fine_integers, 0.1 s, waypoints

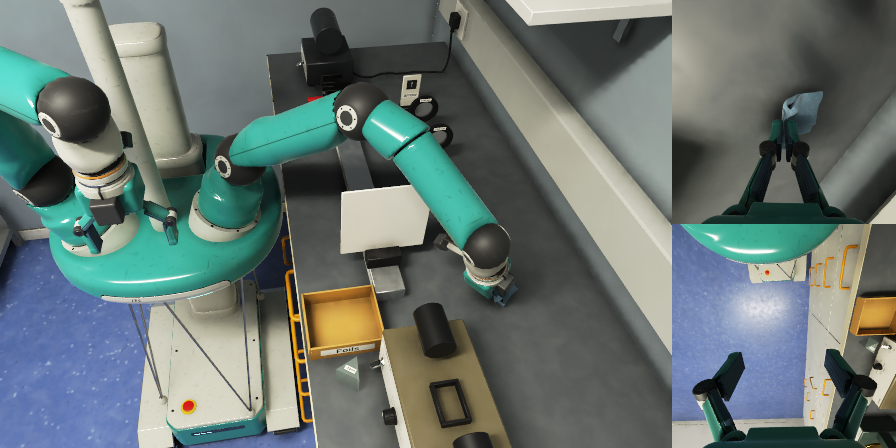R 368 51 269, 0 0 -100, 0 100 0, 96. L 376 647 35, -25 33 -91, -53 74 41, 3. Camera 872 263 823, -66 11 -74, 16 99 1
36780,5095,26883,0,-31401,2,9599,37581,64715,3491,9039,-28034,-6070,317

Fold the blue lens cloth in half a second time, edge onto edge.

36758,5101,26915,0,-31411,-2,9600,37689,63930,2730,9258,-28674,-4506,451
